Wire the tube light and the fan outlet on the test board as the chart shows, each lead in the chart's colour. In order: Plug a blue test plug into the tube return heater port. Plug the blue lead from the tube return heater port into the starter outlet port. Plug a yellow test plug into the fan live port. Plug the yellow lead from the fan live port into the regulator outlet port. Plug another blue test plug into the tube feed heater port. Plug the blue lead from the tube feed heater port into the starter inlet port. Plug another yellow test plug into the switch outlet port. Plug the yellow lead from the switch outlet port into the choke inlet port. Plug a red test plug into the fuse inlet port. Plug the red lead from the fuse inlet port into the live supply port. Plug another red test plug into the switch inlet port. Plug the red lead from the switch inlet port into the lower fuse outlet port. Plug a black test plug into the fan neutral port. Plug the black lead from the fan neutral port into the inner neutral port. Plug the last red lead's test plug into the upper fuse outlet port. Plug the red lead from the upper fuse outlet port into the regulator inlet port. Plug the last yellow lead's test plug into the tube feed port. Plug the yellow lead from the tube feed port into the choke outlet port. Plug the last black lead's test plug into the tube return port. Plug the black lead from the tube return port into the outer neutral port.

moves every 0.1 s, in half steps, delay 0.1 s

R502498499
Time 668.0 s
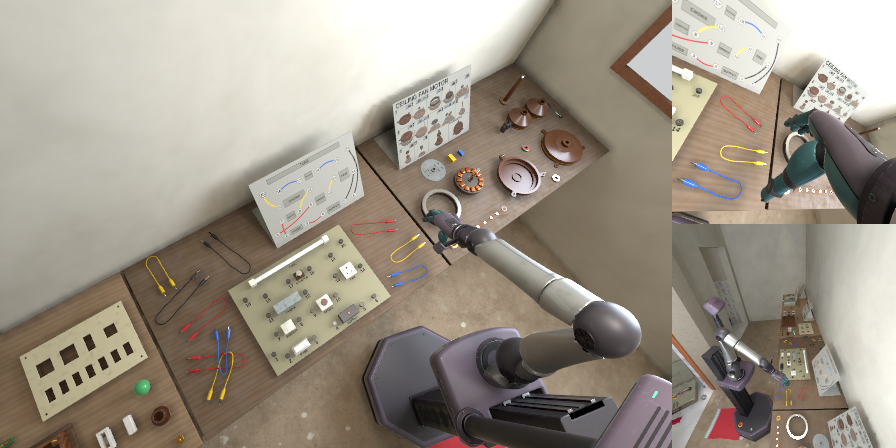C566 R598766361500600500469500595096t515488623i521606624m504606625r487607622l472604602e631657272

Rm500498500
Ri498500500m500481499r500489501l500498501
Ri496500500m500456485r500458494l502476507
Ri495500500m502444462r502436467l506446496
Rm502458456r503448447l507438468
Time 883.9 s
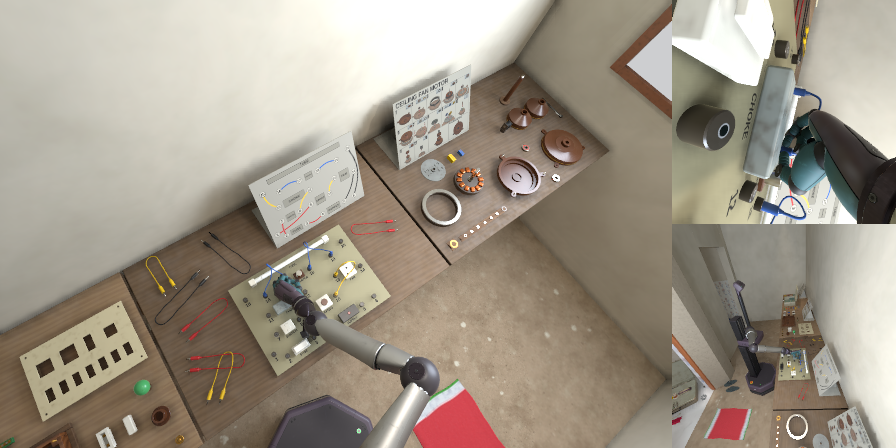C566 R480820335507556583401497510001t517535606i519558607m506543569r490540562l478540556e571745253

R500482480t500498500i499502501m500500502r500499503l500500502
R498474475t500500499m500501501r500500502
R499462472i500499500r500500502l500500502
R497452468l501499502e508454492
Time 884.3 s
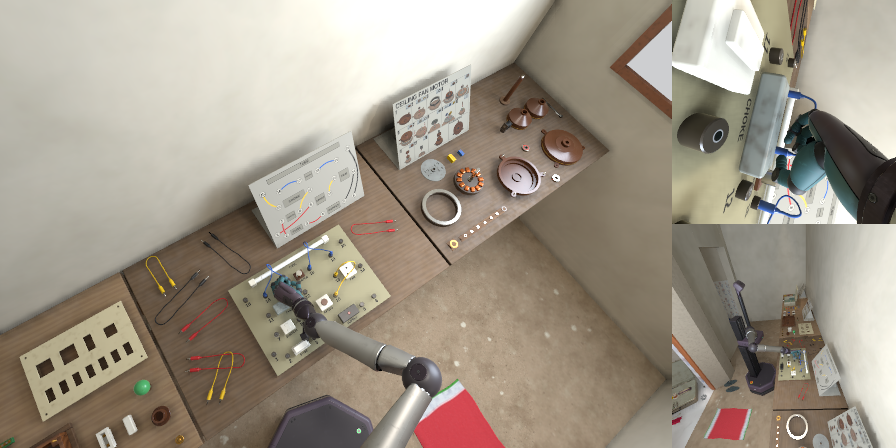C566 R480818333507556583401497511009t518530607i517564608m506543573r490540565l478540558e572742252

R497442473m500500501l501500501
R498442479l501499501
R496458486
hold
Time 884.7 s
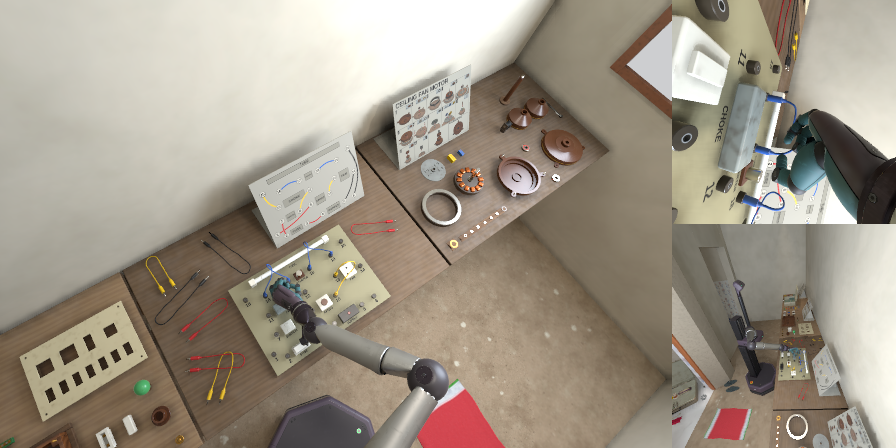C566 R480809329507556583401497510009t518530607i518564608m506543574r490540566l479539560e572734251

hold
hold
hold
R495490483496500500500
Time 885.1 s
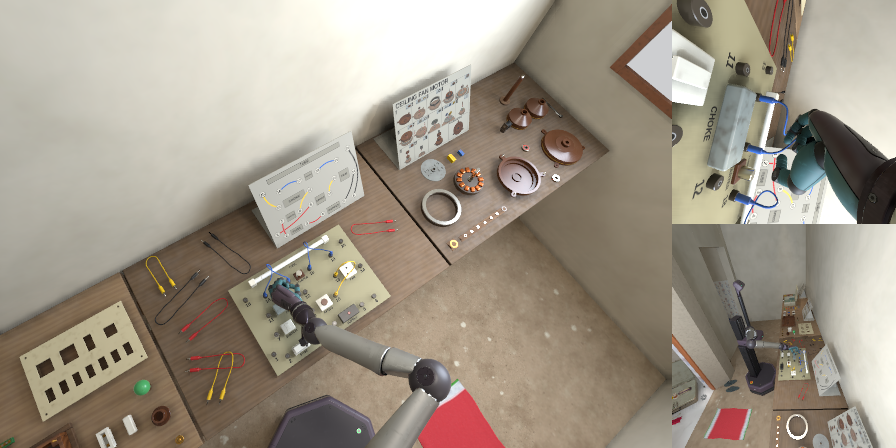C566 R480806328507556583401497510009t518530607i518564608m506543574r490540566l479539560e572730251

R488478466489502500500
R477464442480502500500
R470454424472504501500
R462452412468504501500e440368487
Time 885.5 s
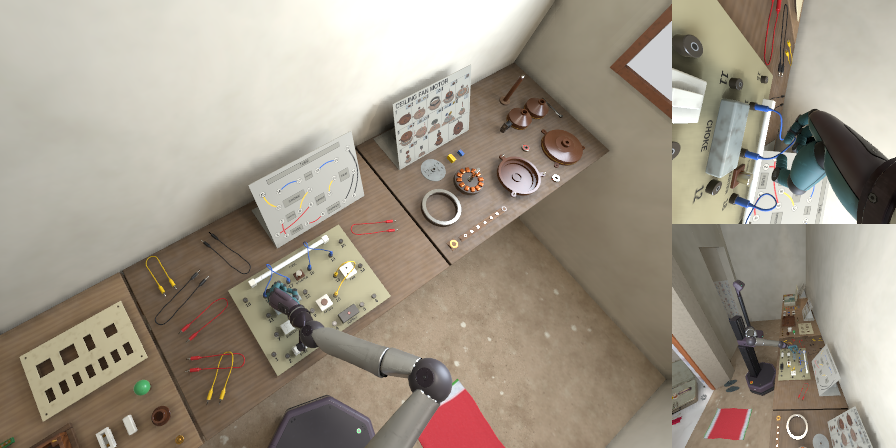C566 R477802320508563577401498511009t518530607i518564608m506543574r490540566l479539560e568718251

R458454407463506501500
R456460403461506501500
R454466402460506504500e424388470
R453480400459506505500
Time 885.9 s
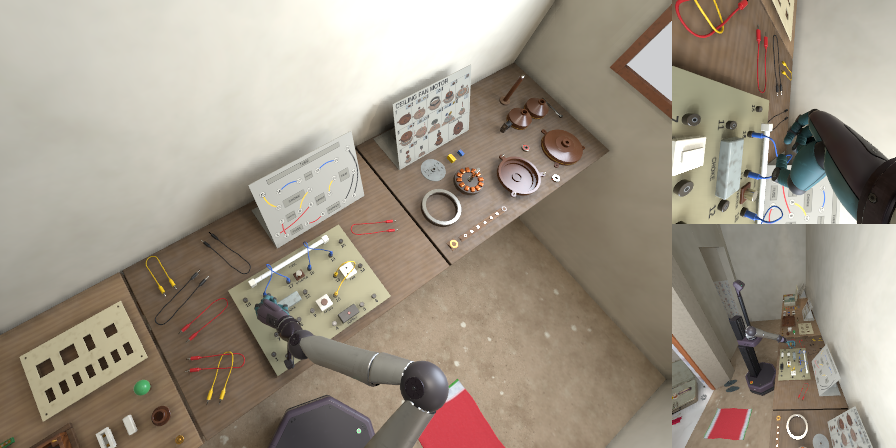C566 R469796304509578562401500515009t518530607i518564608m506543574r490540566l479539560e556697247

R451492401459504507500
R448500405459504507500
R447506407457504507500
R445508408457504507500
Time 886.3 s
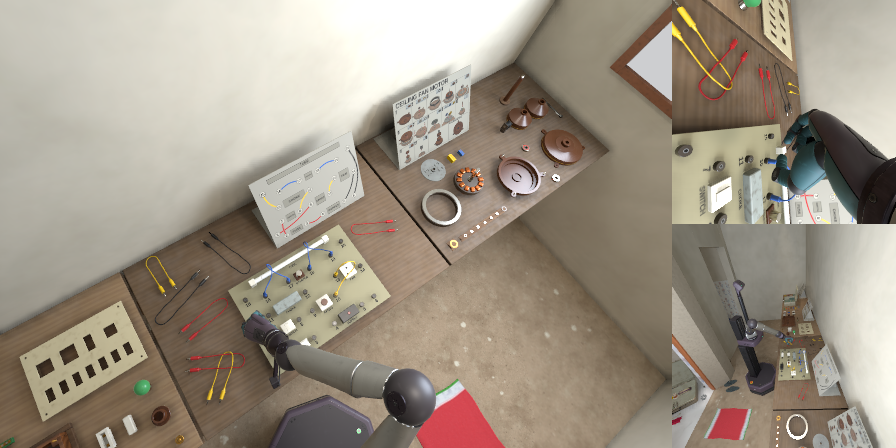C566 R461796288507591542402500517009t518530607i518564608m506543574r490540566l479539560e544686243

R445510406457504507500
R445512408457504507500
R448516409457504507500
R447518412457502507500
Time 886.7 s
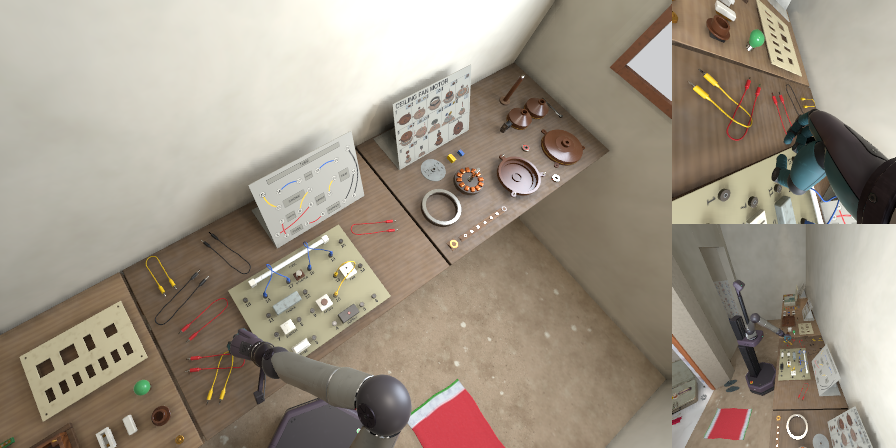C566 R451799272504598518402500520009t518530607i518564608m506543574r490540566l479539560e529679240

R449522415458502509500e416488492
R450524419458502509500
R452528423458502509500
R452538423458500509500
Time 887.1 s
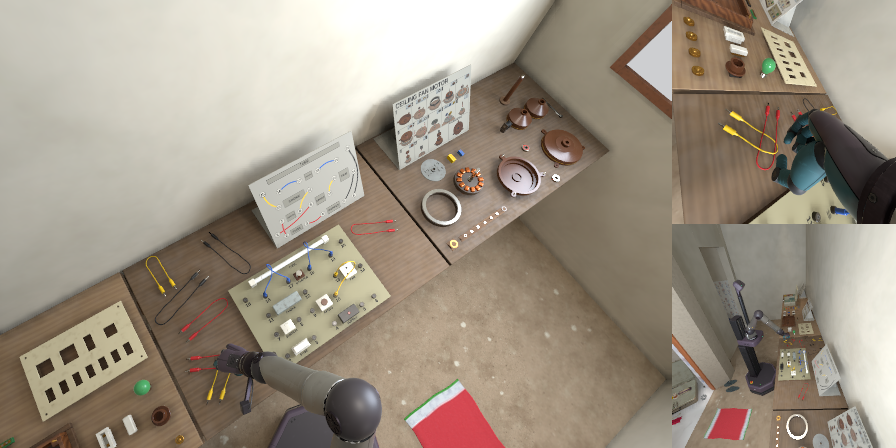C566 R442803257499600494402500521009t518530607i518564608m506543574r490540566l479539560e516678240

R453550420458500509500
R458564427458498509500
R464572437460498508500
R477578457468500507500
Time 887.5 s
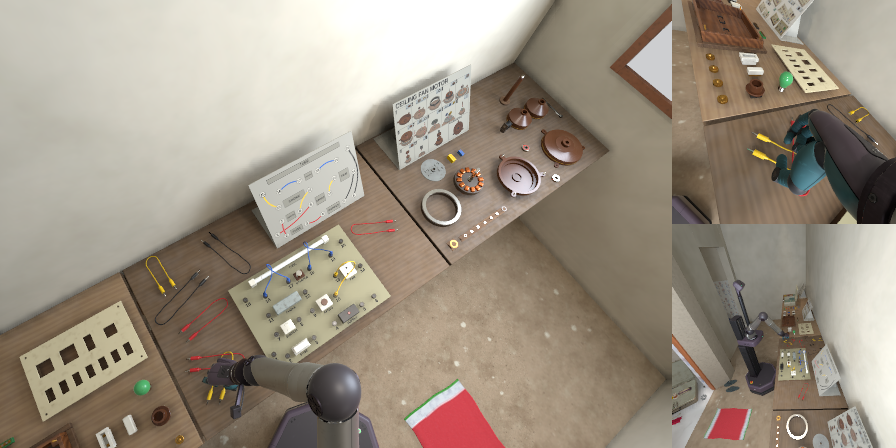C566 R435812245494595471402500520009t518530607i518564608m506543574r490540566l479539560e510688249

R490576476478500505500
R498564490486500504500
R503548497
R504528498496500502500
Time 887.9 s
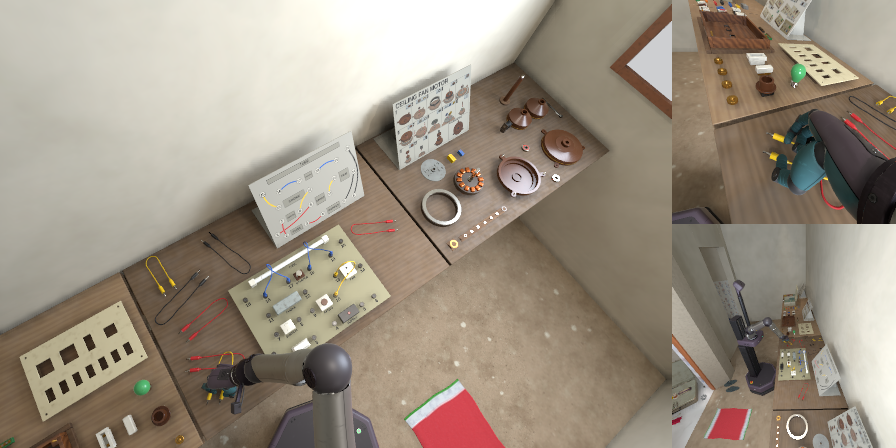C566 R433824241492592461402500520009t518530607i518564608m506543574r490540566l479539560e509701257

hold
hold
hold
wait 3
R503498501
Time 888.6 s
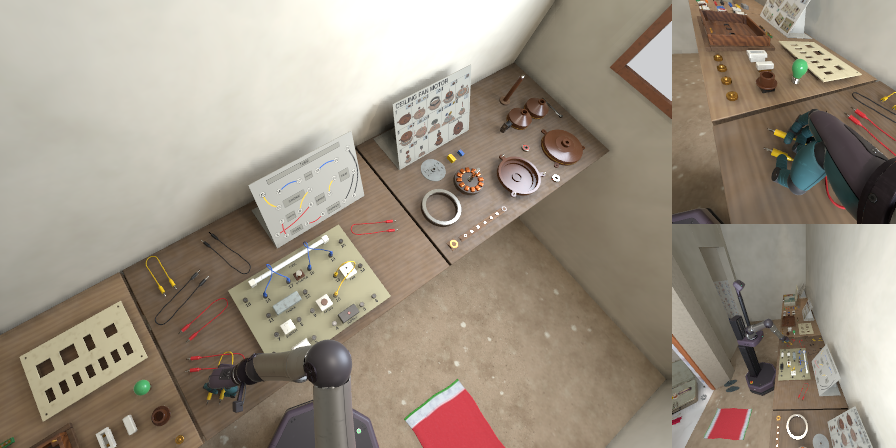C566 R433825241492591460402500520009t518530607i518564608m506543574r490540566l479539560e510704258

hold
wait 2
R504502498
R506508499
R507514501
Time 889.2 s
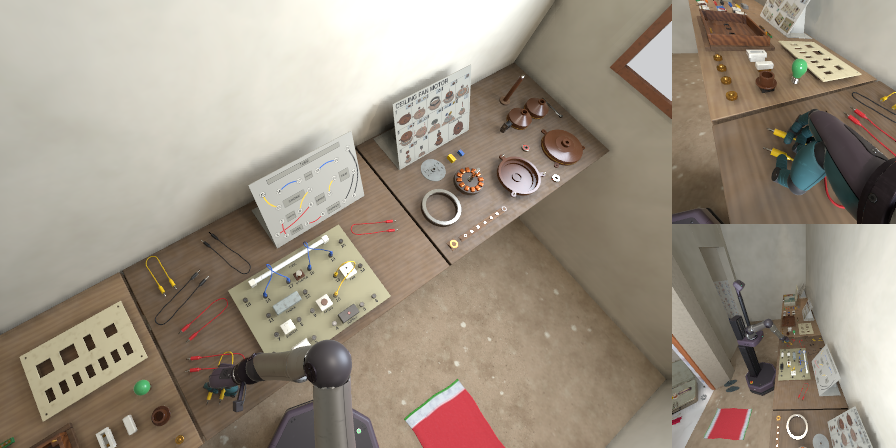C566 R433826242492591460402500520009t518530607i518564608m506543574r490540566l479539560e510704259

R507520501
R504522500
R502520499
R502514499
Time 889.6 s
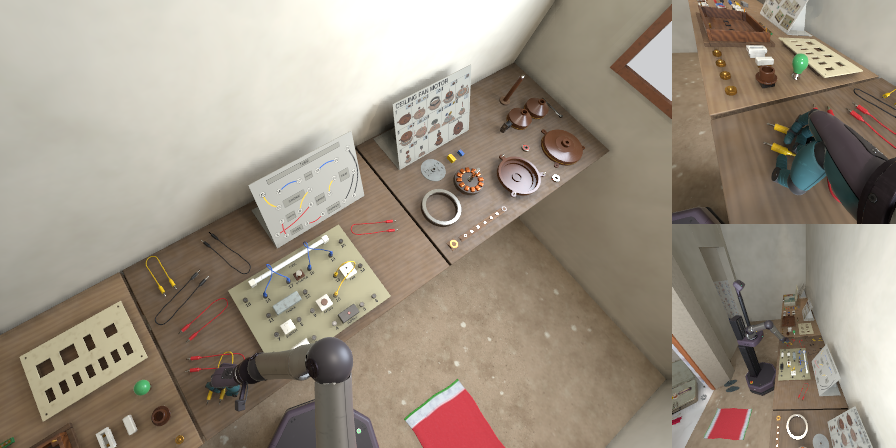C566 R434829242492591460402500520009t518530607i518564608m506543574r490540566l479539560e511708260

R502510499
hold
hold
hold
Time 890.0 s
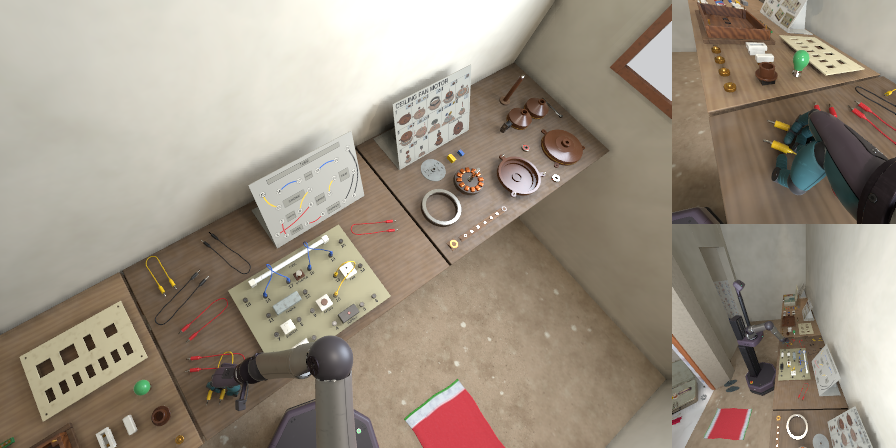C566 R434831242492591460402500520009t518530607i518564608m506543574r490540566l479539560e511709261

hold
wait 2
R501500497
hold
R501502497
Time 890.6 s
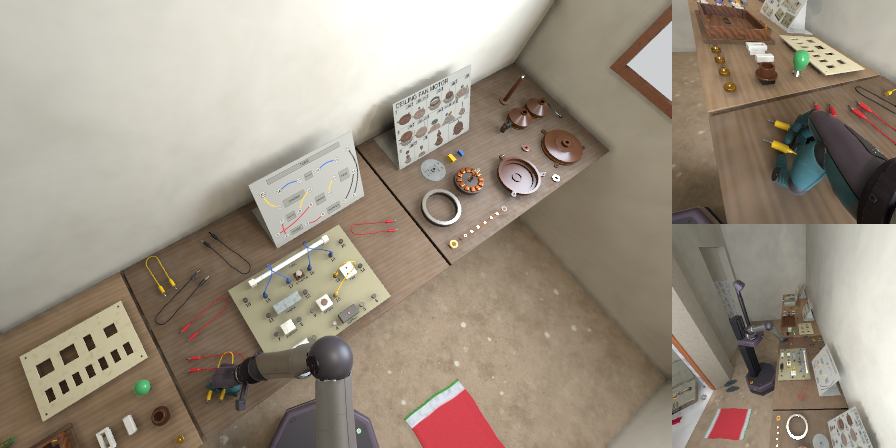C566 R434831242492591460402500520009t518530607i518564608m506543574r490540566l479539560e511709261

R502502499
hold
hold
hold
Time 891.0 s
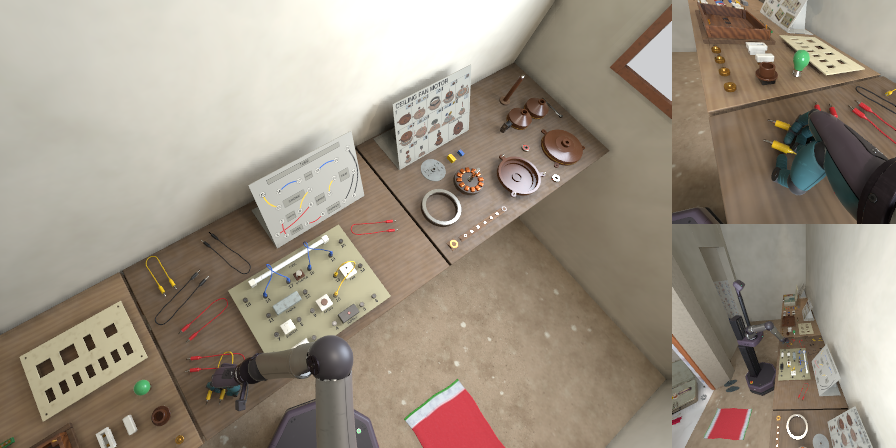C566 R434831242492591460402500520009t518530606i518564608m506543574r490540566l479539560e511709261

hold
Rt500505500i501495500
hold
hold
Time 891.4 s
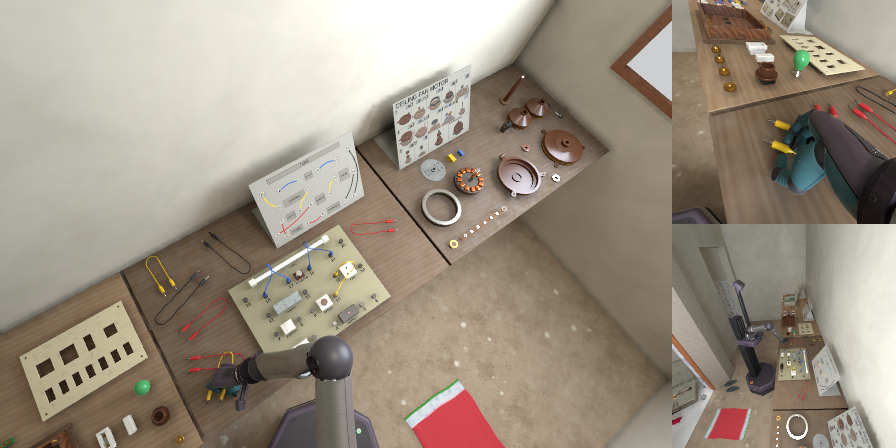C566 R434831242492591460402500520006t518532606i518562608m506543574r490540566l479539560e511709261

Ri500495500
Ri500495500
Rt499497500i500499500
Rt500500498i501499498m500500498r500500499l500501498
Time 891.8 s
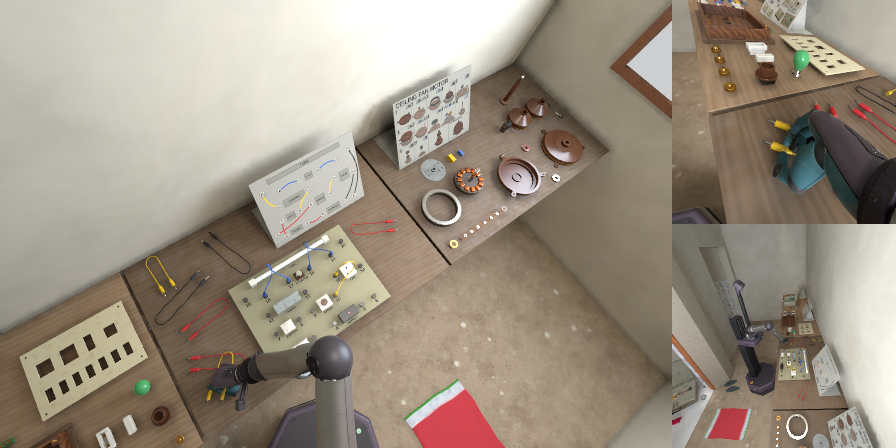C566 R434831242492591460402500520002t518534606i518557608m506543574r490540566l479539560e511709261

Rt500502498i500498498m500500497r500500497l500500497
Rt500504499i500497499m500500497
Rt500503500i500498500m500500497r500500497l500500497
Rt500502500m500500497r500500497
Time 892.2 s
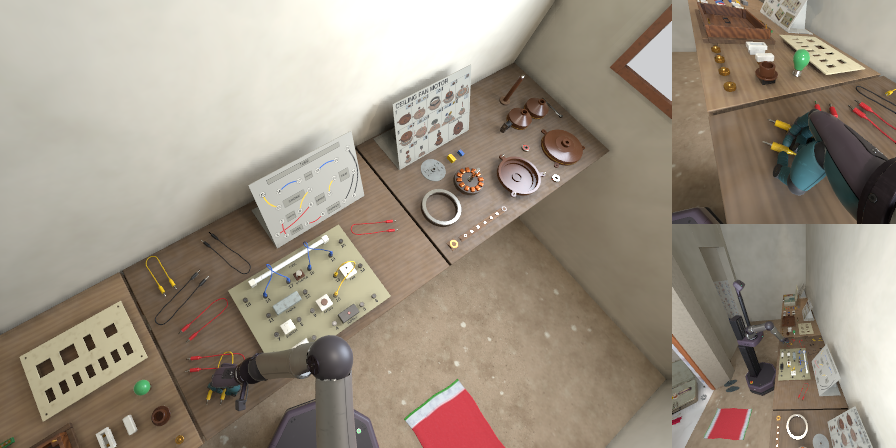C566 R434831242492591460402500520001t518534606i519557607m507543571r490540563l479539557e511710261

Rt500503499i500497499m500500497l501501498
Rm500500497r500501497l500501498
Rm500500497l500501498
Rt500503499m500500497r500501498
Rm500501498r500501498l500501498
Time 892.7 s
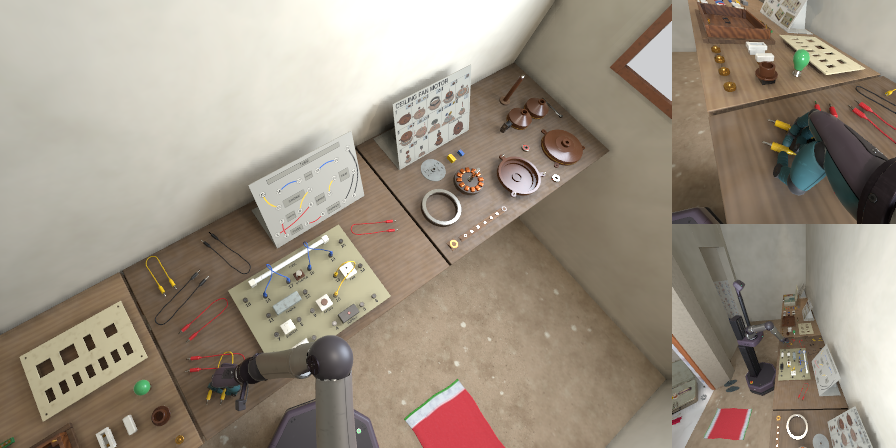C566 R434831242492591460402500520001t518535606i519557607m507543567r490541560l479540554e511710261

R502498499m500501498
R502496499
R502494499r500501499
R501488497t500502500i500498500m500500501r500501500l500500501
R501482497m500500502r500500501
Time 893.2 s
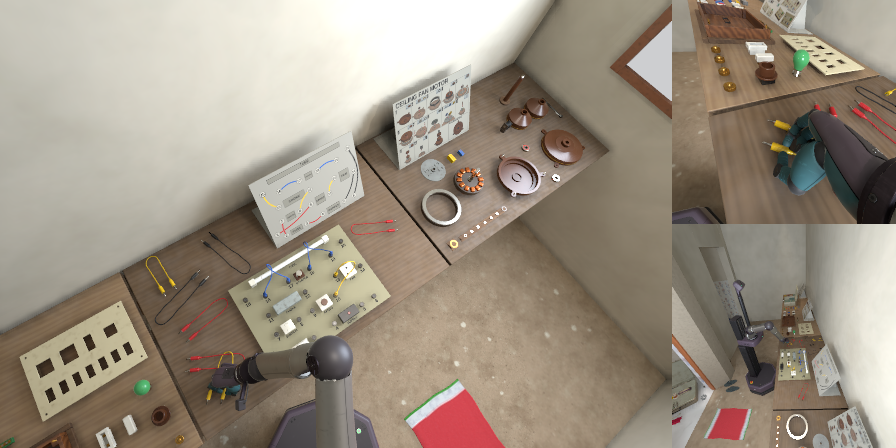C566 R434831242492591460402500520001t518535606i518557608m507544564r490542558l478541552e511709261

R501476497t500502499m500500503r500499502l501499502
R501476497
R501480497
hold
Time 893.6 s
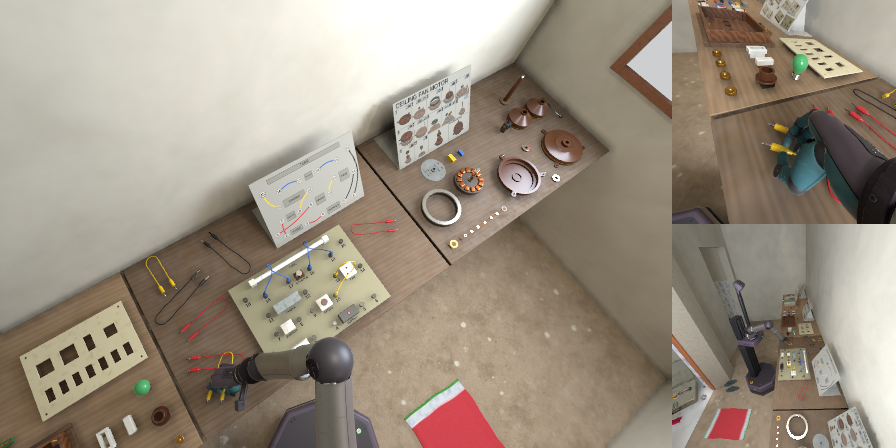C566 R434827242492591460402500520001t518534606i518557608m507544567r490541559l479540554e511705259

R502494499
hold
hold
R502494499t501503499i501497498r500500501l500500501
R504488498t501505498i501494497m500500499r500501500l500500499
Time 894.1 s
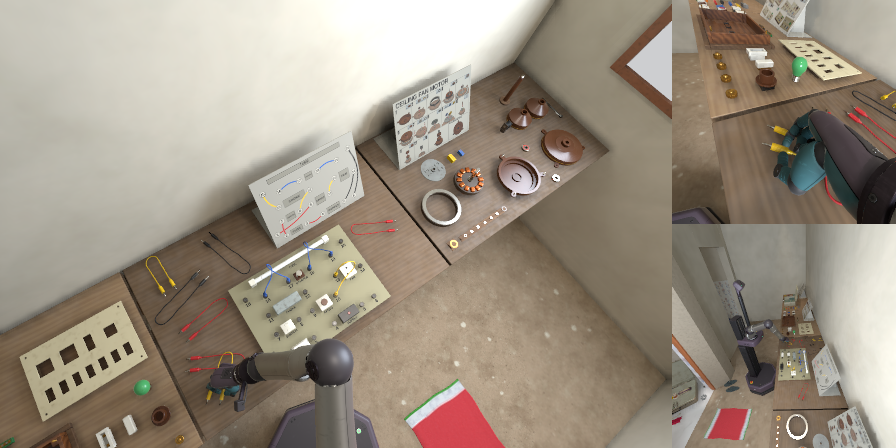C566 R434826242492591460402500520001t518534606i518557608m507544567r490541560l479540554e511704259

R504482498t501506497i501494496m500500498r499501498l500501498
R502480499t501506497i501493497m500500497
R502482499t501507497m500500497r500501497l500501498
R502486499r500501498
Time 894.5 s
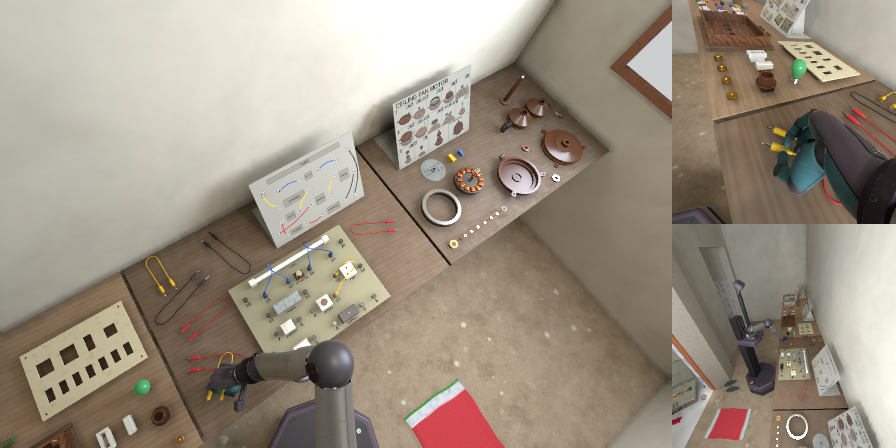C566 R434824242492591460402500520000t518535606i519556608m507544565r490542558l479541553e510702257

R502490499r500501498
R502494499m500501499
hold
hold
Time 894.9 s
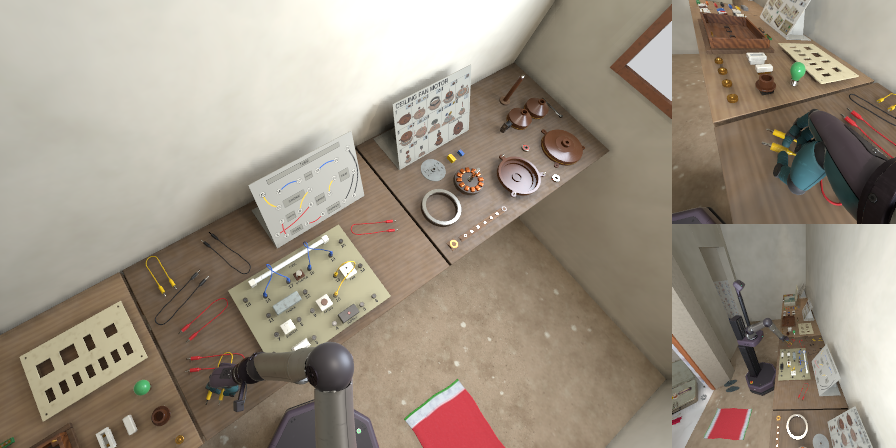C566 R434822242492591460402500520000t518535606i519556608m507545563r490543556l478541551e510700257

R504490500504498498500
R505478502508498499500
R509462507516496497500
R515450509520494496500
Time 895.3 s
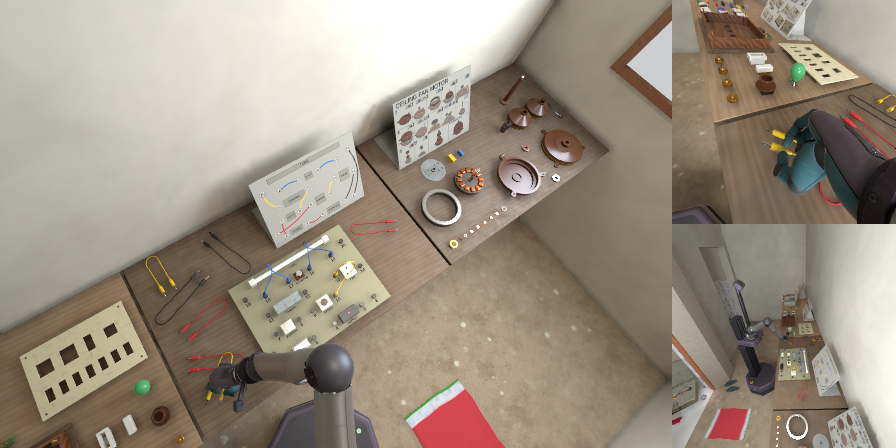C566 R434821242493592462402500519001t518535606i519556608m507545563r490543556l478541551e511697255

R521444513526492495500
R525446513528490494500
R531450517533488495500
R536456519533488497500
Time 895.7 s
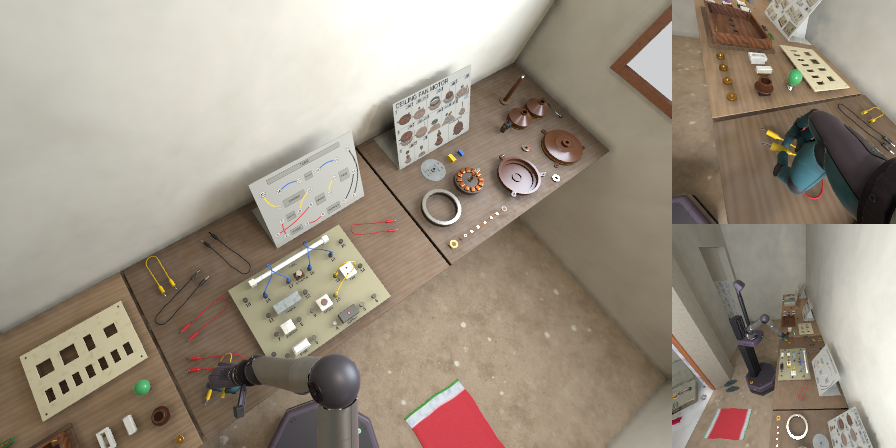C566 R438812245497597476401500515001t518535606i519556608m507545563r490543556l478541551e513686247

R543462523535486496500
R548468525533486497500
R550472526532484497500
R550476526532484499500
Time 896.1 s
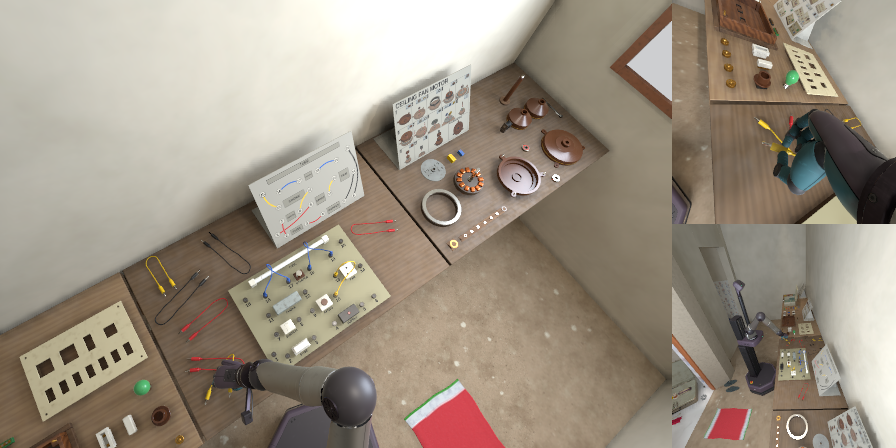C566 R444806250500600495400500507001t518535606i519556608m507545563r490543556l478541551e521681243

R551478528530486500500
R552482525530486500500
R553484527530486500500
R554488529533484501500
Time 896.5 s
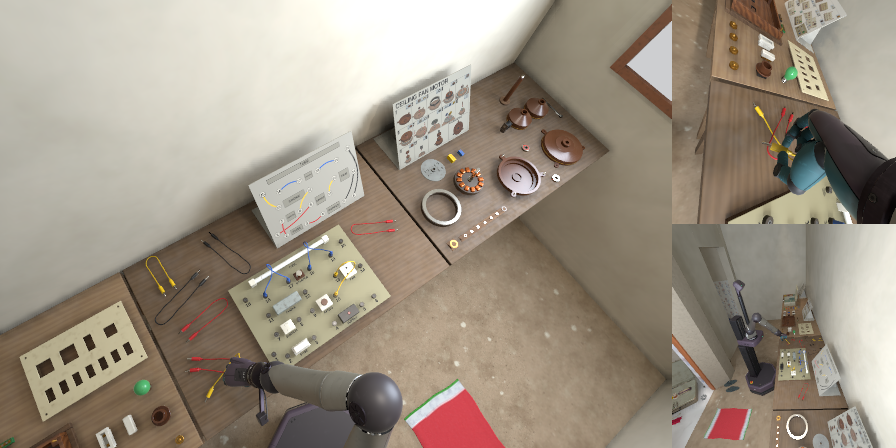C566 R453803255500599513400500499001t518535606i519556608m507545563r490543556l478541551e534681241

R553488532534484503500
R550488535534484503500e607544500
R550490535535486505500e608550497
R550492535535486505500
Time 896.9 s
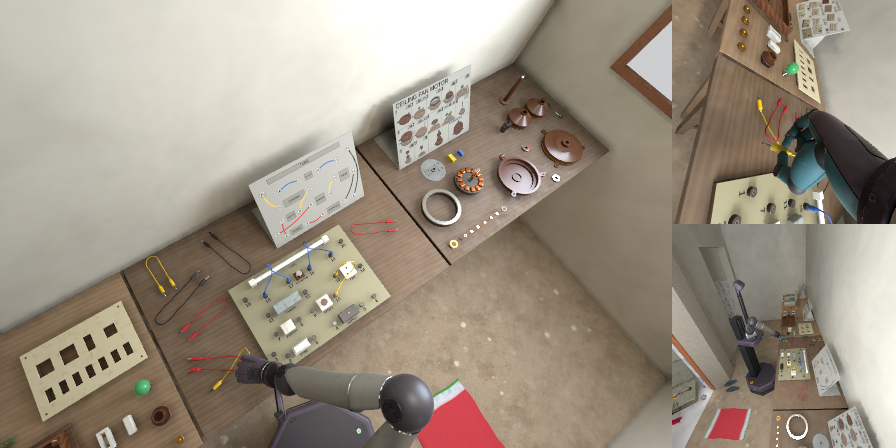C566 R461801261497595532401500489001t518535606i519556608m507545563r490543556l478541551e552687241

R550494535535484505500
R547492539535484507500
R546494541534486507500
R545496539534486507500
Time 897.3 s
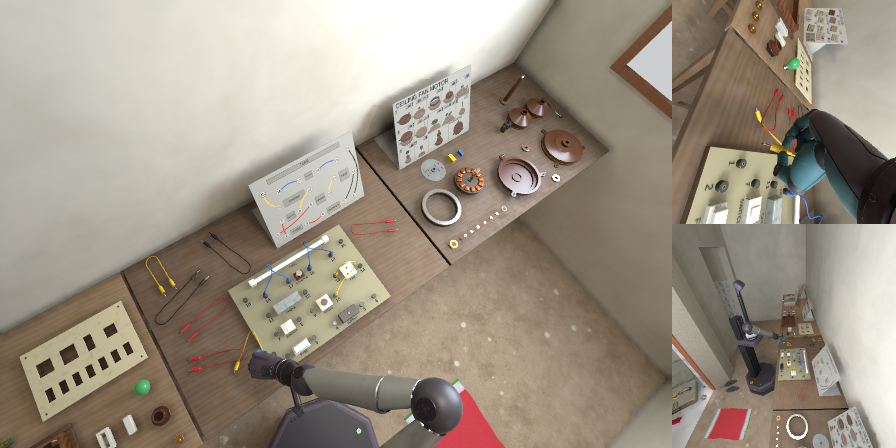C566 R468800268492588547402500482001t518535606i519556608m507545563r490543556l478541551e563693240

R546498541534486507500
R546500541534486507500e584570466
R545502544533488510500
R543502545531488511500
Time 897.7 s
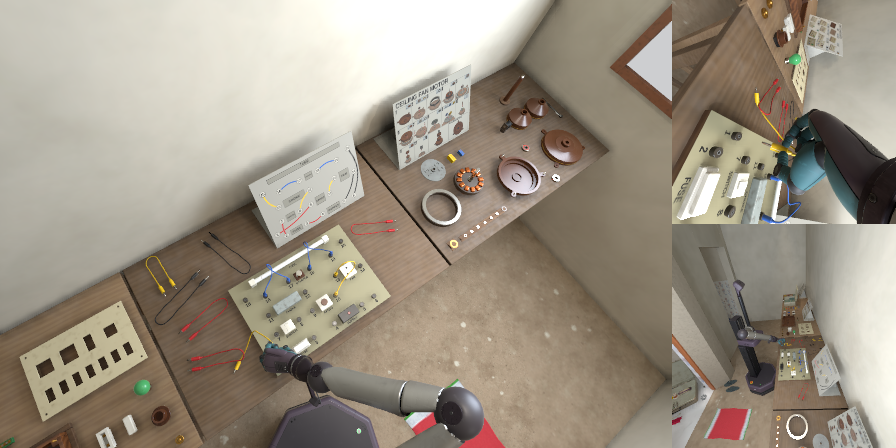C566 R476799276482575564404501473001t518535606i519556608m507545563r490543556l478541551e582708233

R539504546529488512500
R536504550527490512500
R533506551525490513500
R531508552525490513500e549608462
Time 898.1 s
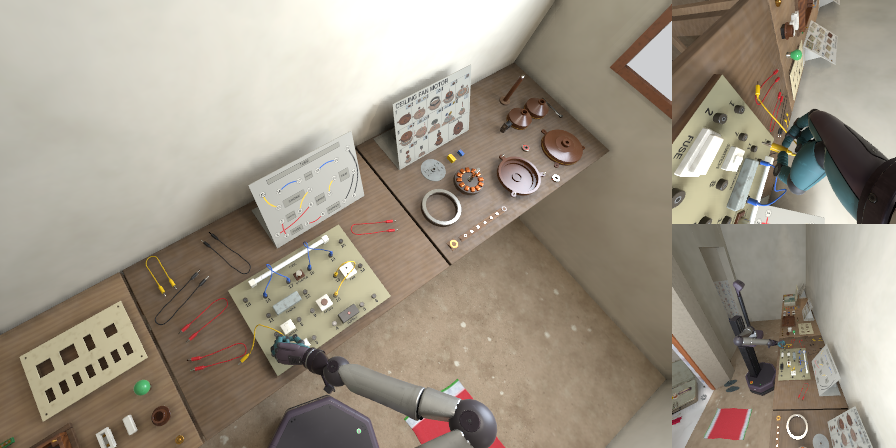C566 R482799285473562573406499467001t518535606i519556608m507545563r490543556l478541551e593723227

R530510555523490514500e544620460
R530514555523492512500
R530516555521494513500e526642454
R527522552521494513500
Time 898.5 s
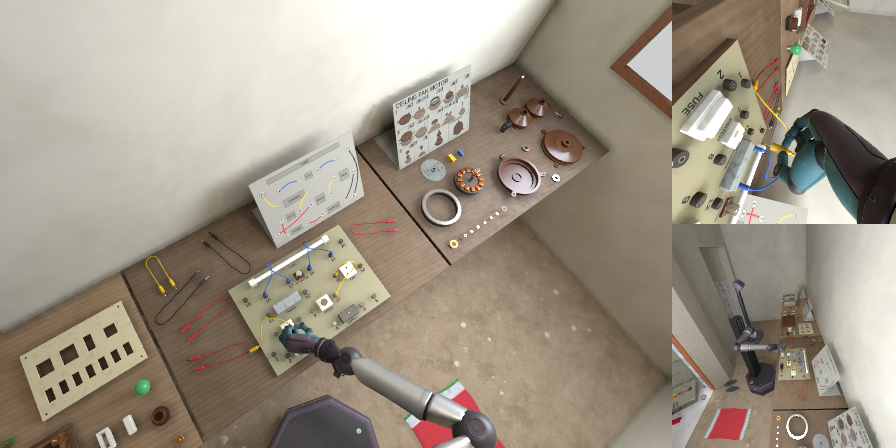C566 R487800294465550579408497461001t518535606i519556608m507545563r490543556l478541551e599743220

R521532543518494512500
R515540530512496508500e493620468
R508544518507498506500
R503542507e487572480
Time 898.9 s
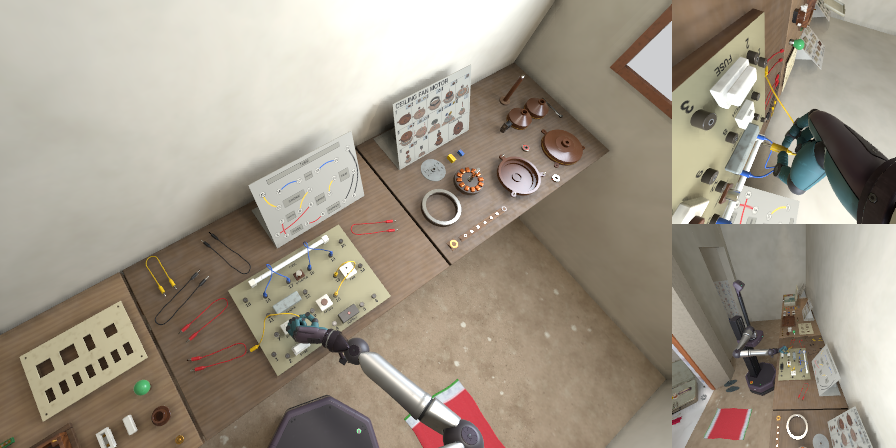C566 R490804301460540582409495458001t518535606i519556608m507545563r490543556l478541551e600761215

R501534502
R500524500
R500514500
hold
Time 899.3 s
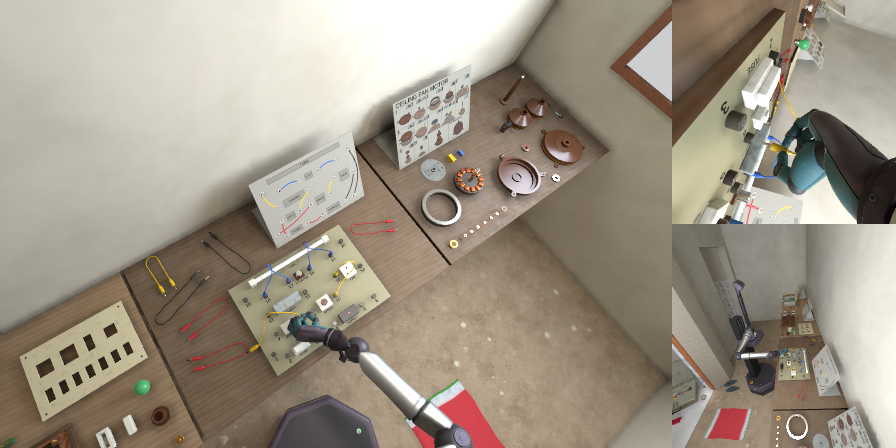C566 R490811302459539583410494458001t518535606i519556608m507545563r490543556l478541551e597771213

hold
hold
hold
hold
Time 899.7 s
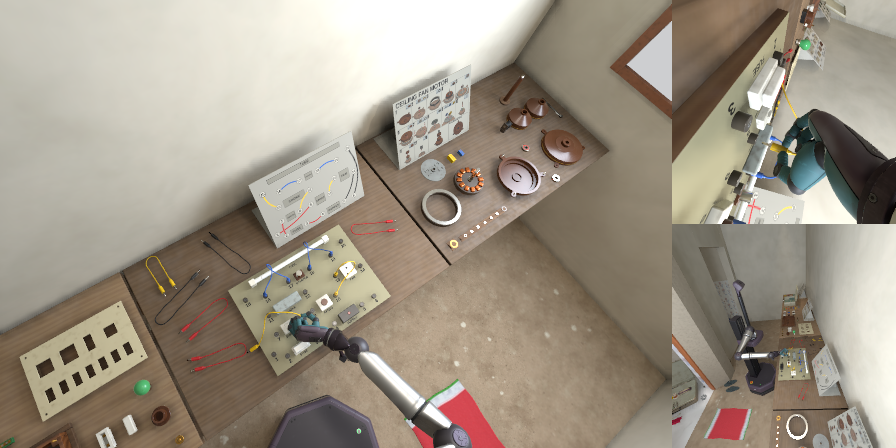C566 R490811302459539583410494458001t518535606i519556608m507545563r490543556l478541551e597771213

R498500496
hold
hold
R499498498
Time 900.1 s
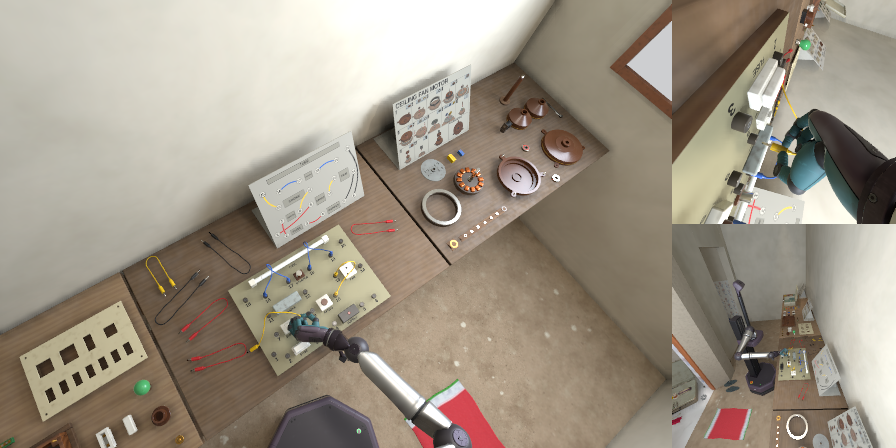C566 R490812302459539583410494458001t518535606i519556608m507545563r490543556l478541551e597771213

hold
hold
hold
hold
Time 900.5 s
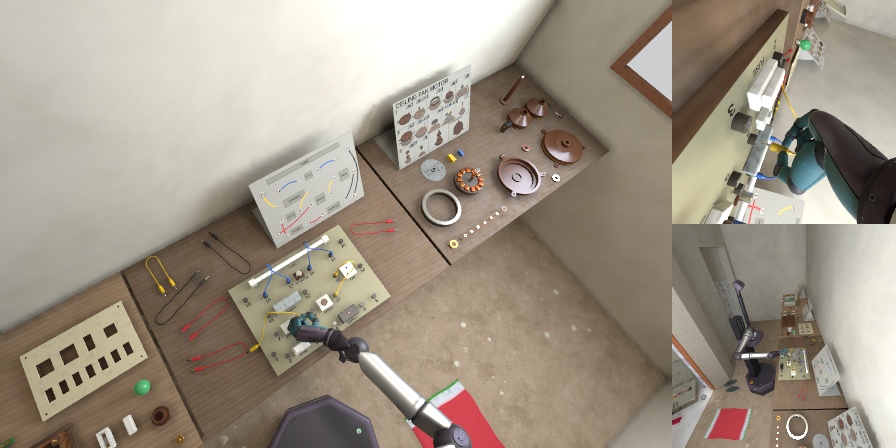C566 R490811302459539583410494458001t518535606i519556608m507545563r490543556l478541551e597771213

hold
hold
hold
hold
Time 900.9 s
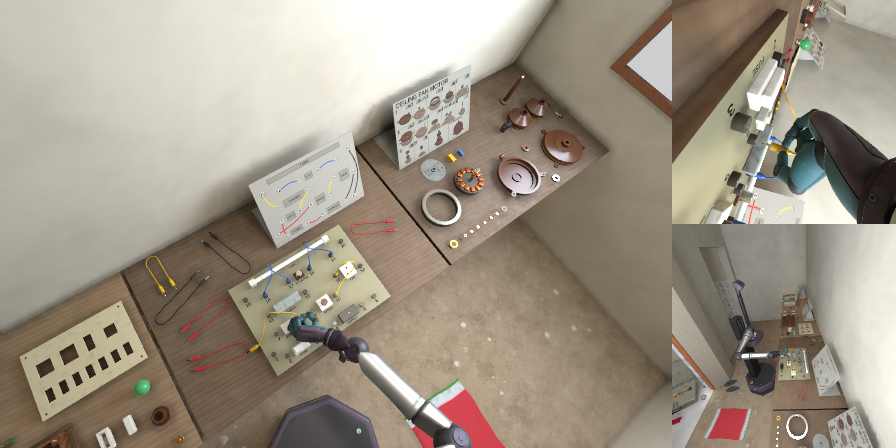C566 R490811302459539583410494458001t518535606i519556608m507545563r490543556l478541551e597771213

R499500498
R498502496
R498506496
R500506496
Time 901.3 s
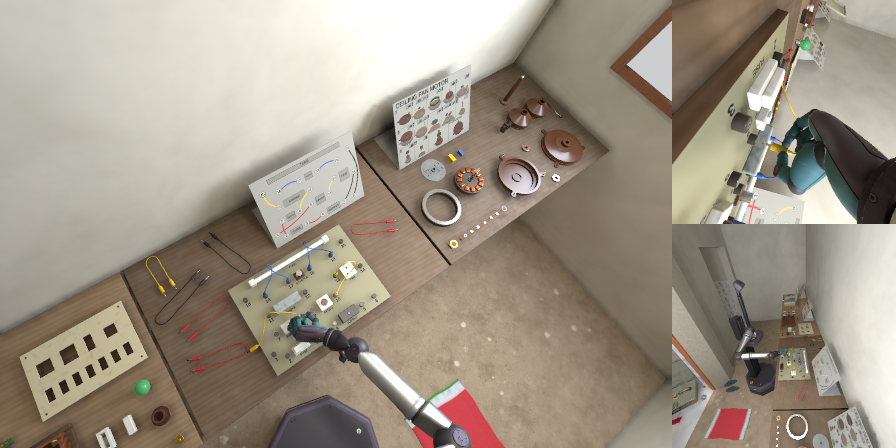C566 R490812302459539583410494458001t518535606i519556608m507545563r490543556l478541551e597772212

R501506497
R501506497
R501508497
R501508497
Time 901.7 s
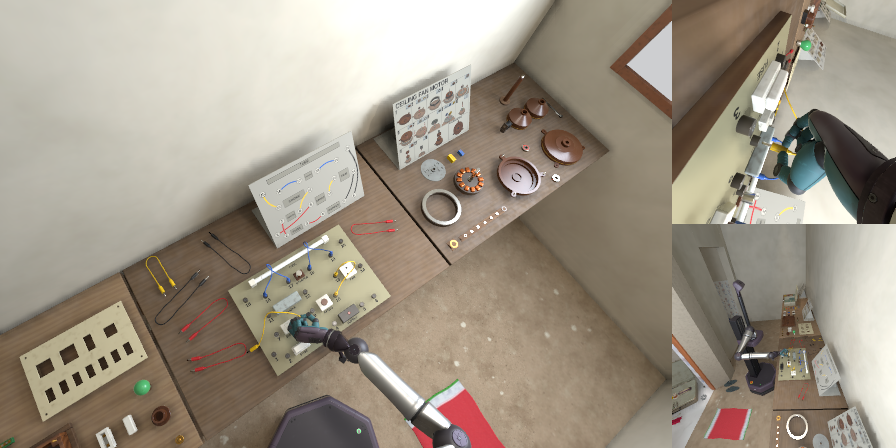C566 R490813302459539583409494458001t518535606i519556608m507545563r490543556l478541551e597773212

R501508497
R499506498
R499506498
R499508498
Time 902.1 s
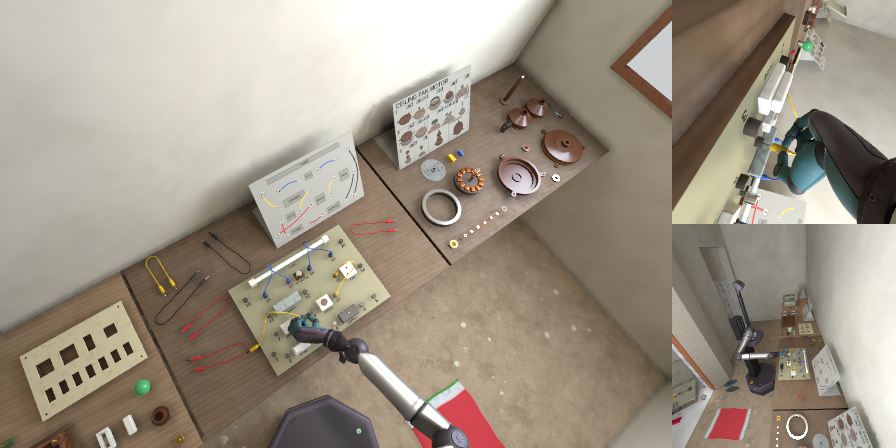C566 R491814302459539583410494458001t518535606i519556608m507545563r490543556l478541551e597774212

hold
R500504500
Rt502508497i501493496l500500499
Rt502509496i502491495
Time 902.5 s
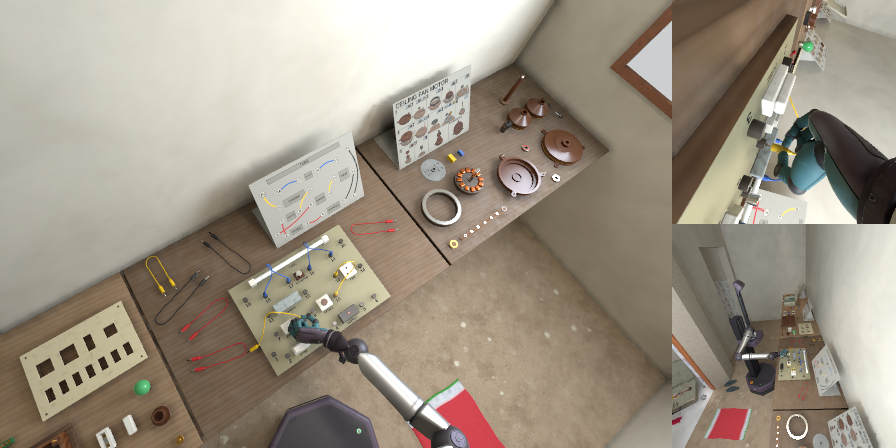C566 R491815302459539583410494458001t518535606i519556608m507545563r490543556l478541551e597774211

Rt502510495i502490494
Rt502512494i502489493
Rt503513493i503488492
Rt503514493i502487491
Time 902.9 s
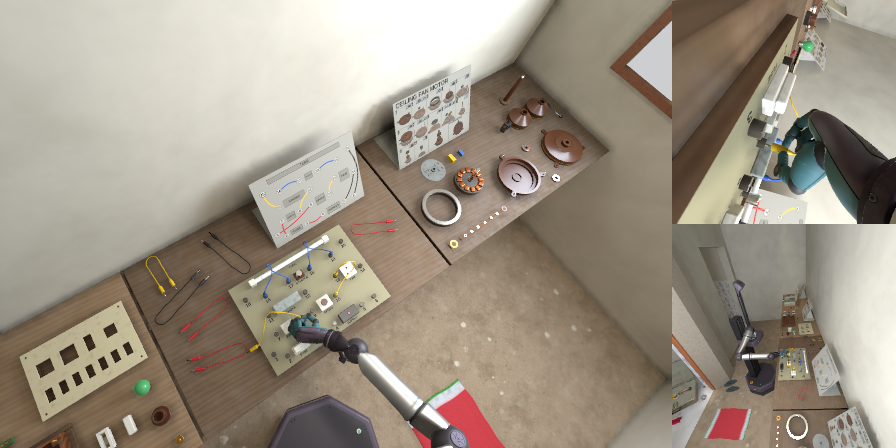C566 R490815302459539582410494458001t518535606i522556608m507545563r490543556l478541551e597774212

Ri500486490
Rt503513493i503488492
Rt502510495i502490494
Rt502509496i502491495
